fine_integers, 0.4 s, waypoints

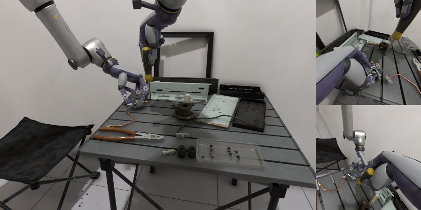R 585 -29 186, 1 13 -99, 43 90 12, 14, tips 14 36 136, 24 69 138, 5 63 137, -11 28 71. L 602 62 23, -30 -55 -78, -88 48 0, 30, tips 17 -29 136, 24 -73 137, 6 -79 137, -11 -28 70. Camera 145 -487 320, 66 63 -40, 69 -72 -1
58481,-2899,18582,-6838,-30411,-2008,1366,1352,3607,13604,2405,6927,13839,550,6319,13746,-1099,2764,7059,60176,6225,2289,12900,-21693,4494,3047,1676,-2892,13621,2447,-7327,13676,550,-7851,13718,-1102,-2797,7043

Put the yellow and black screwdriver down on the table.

57844,-3928,15437,-1389,-33649,-3168,26,1720,5690,12912,2304,5024,13140,550,6031,13639,-1090,2736,7078,59978,6116,1798,12896,-21707,4450,1526,1383,-4948,13032,2548,-6883,13581,450,-6101,13062,-1097,-2846,7055
